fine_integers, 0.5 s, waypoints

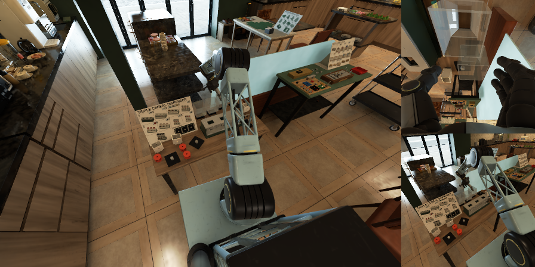R 910 -249 199, 5 -42 -91, 99 11 0, 121, tips 0 -74 176, 30 71 178, 0 71 178, -30 71 179. Base. Camera 10 182 938, 57 -18 -80, -30 -96 0
91024,-24931,19931,18656,20746,-4043,12144,0,-7385,17587,3034,7125,17808,0,7089,17833,-3034,7129,17854,0,0,0

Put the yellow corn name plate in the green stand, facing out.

88989,-19731,19004,18623,20671,-4128,12213,0,-7315,17561,3034,7164,17802,0,7085,17819,-3034,7168,17847,0,-1,0
